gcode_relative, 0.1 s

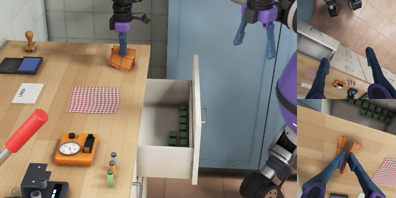R 487 -583 321, 0 0 -100, 71 71 1, 4. L 441 -59 512, 0 0 -100, 0 100 0, 100. Camera 1480 675 1103, -56 -64 -52, -75 66 1

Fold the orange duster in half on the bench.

T1 G91 G1 X0.0 Y0.0 Z0.0 A0.0 B0.0 C0.0 S0.0
